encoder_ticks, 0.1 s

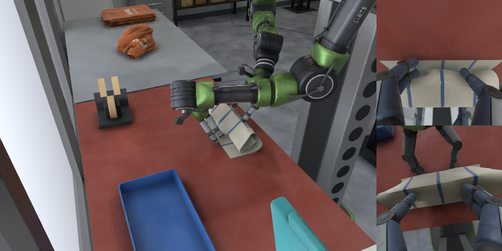R joints -62 -33 126 -14 -41 152, 300 -2 80, 57 -2 -82, -11 -99 -6, 89, tips 0 -54 145, 12 53 147, -12 53 146. L joints -20 12 78 50 -103 120, 391 -2 29, -51 1 -86, -12 -99 5, 80, tips 0 50 145, 12 -48 147, -12 -47 146. Torso joints 649. Base. Camera 752 764 635, -27 -77 -57, -93 36 -4
1347,1678,3484,1893,1580,3776,89,0,-54,145,12,53,147,-12,53,146,1823,2186,2939,2618,873,3411,80,0,50,145,12,-48,147,-12,-47,146,649,0,0,2048

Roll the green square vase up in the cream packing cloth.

1319,1671,3471,1855,1592,3825,89,0,-54,145,12,53,147,-12,53,147,1813,2157,3001,2582,910,3381,81,0,50,145,12,-48,147,-12,-48,146,649,0,0,2048
